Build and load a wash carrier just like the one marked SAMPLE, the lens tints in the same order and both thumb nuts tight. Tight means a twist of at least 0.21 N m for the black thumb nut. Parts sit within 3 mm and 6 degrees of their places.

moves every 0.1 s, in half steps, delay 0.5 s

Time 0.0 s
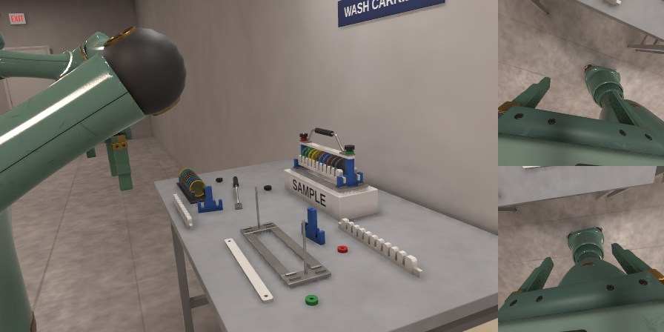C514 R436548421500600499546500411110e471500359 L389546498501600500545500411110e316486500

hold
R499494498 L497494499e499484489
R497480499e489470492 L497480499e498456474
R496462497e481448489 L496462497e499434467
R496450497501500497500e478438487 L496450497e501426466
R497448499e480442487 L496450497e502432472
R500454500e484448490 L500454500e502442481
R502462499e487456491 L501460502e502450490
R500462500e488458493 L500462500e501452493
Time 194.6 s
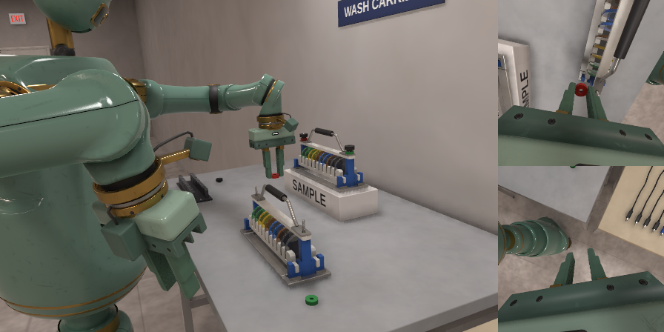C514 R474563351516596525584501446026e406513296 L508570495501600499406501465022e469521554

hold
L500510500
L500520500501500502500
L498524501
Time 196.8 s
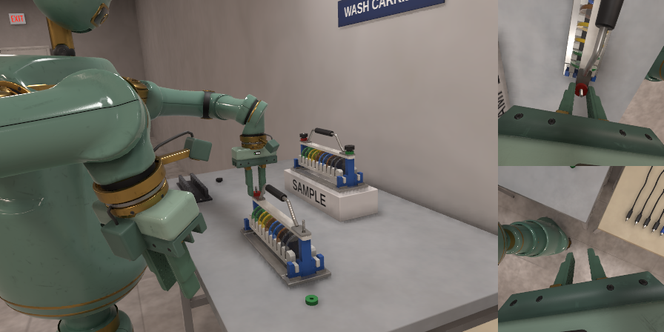C514 R474563351516596525584500446026e406513296 L498583496499600500406499465022e462526559

hold
L500486500
L500462500
L502440490500498500500
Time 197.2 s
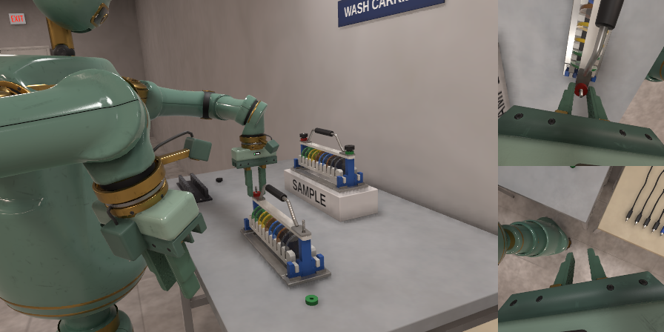C514 R474563351516596525584500446026e406513296 L498583496499600500406499465037e462526559

L506422472500492500500
L516424443500486500500
L526442409502484499500
L533464386502484499508
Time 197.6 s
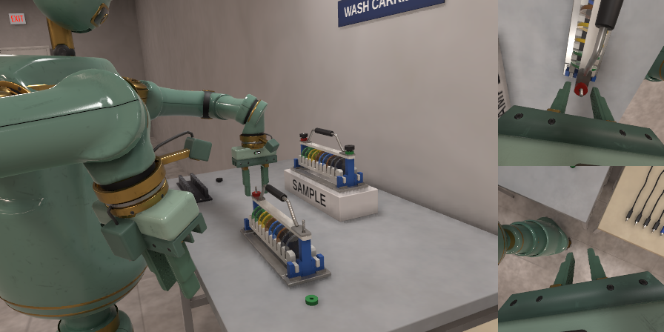C514 R474563351516596525584500446026e406513296 L498581496499600500406499465038e462525559

L533482377500482500500
L533494377500482500500e573494390
L532504375499482498500
L534508374499482498500
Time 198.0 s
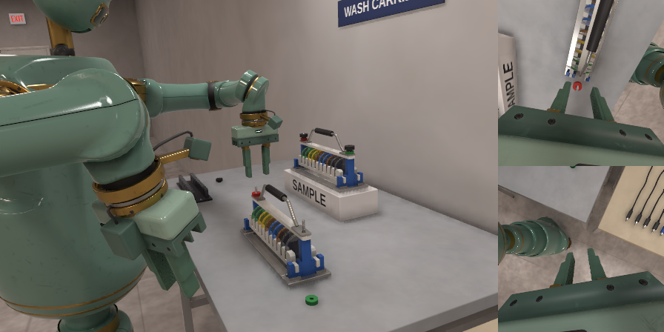C514 R474563351516596525584500446026e406513296 L500566488499600499409499459038e469519555

L535510373499482498500
L534516374496484497500
L533526377496484497500
L532542384498482496500e506534381
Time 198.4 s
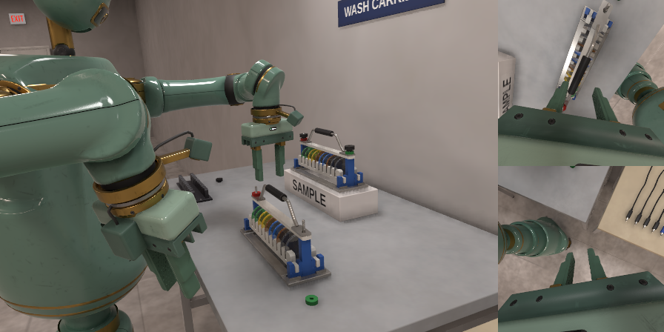C514 R474563351516596525584500446026e406513296 L507562462499600501415499447046e487514533

L529562392498482496500
L523584411496484497500
L516598438496484497500
L511592463498486496500
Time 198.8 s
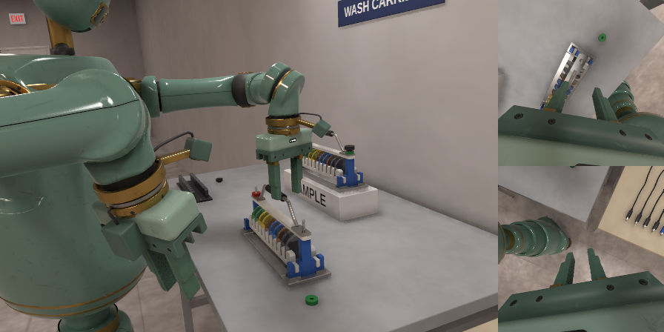C514 R474563351516596525584500446026e406513296 L515565435499600501423499437046e496514507

L507574483498490496500
L503548496499494498500
L501524502
hold
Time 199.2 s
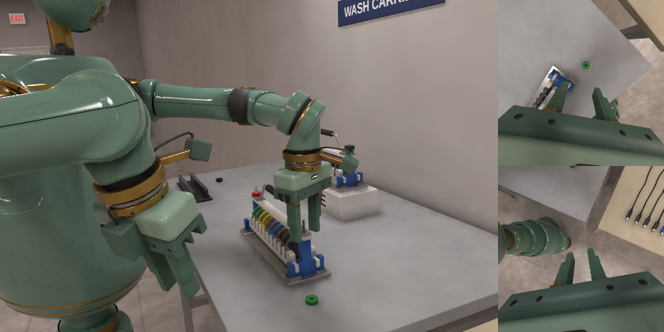C514 R474563351516596525584500446026e406513296 L521580414499600501431500427046e495522483

L500500500497500499500
hold
hold
L499516503
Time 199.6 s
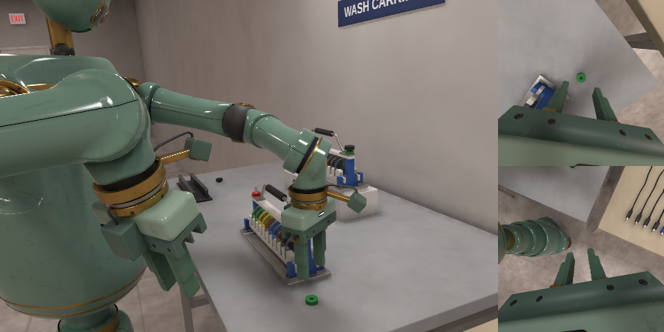C514 R474563351516596525584500446026e406513296 L522593411500600501436500423046e492531476

L497532504
L496546502498500501500
L498550501497500499500
L498546501
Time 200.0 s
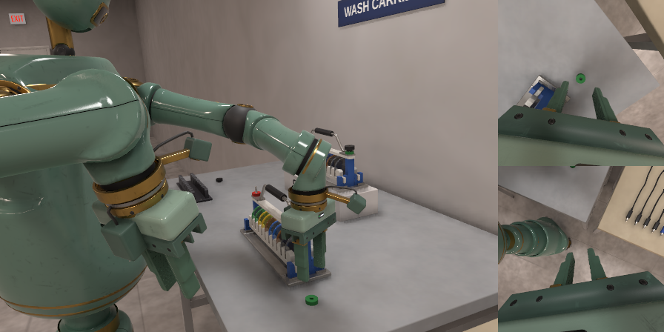C514 R474563351516596525584500446026e406513296 L522594410500600500436500423046e492532476

L500534500
L499522498
L500514500
L498508501
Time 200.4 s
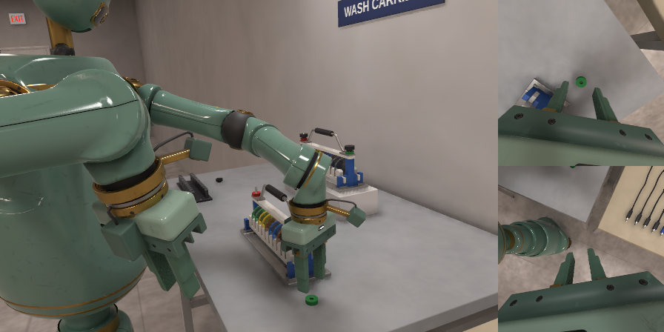C514 R474563351516596525584500446026e406513296 L522601411500600499436499423046e491535476

L498502501
hold
L500498500500500500472
hold
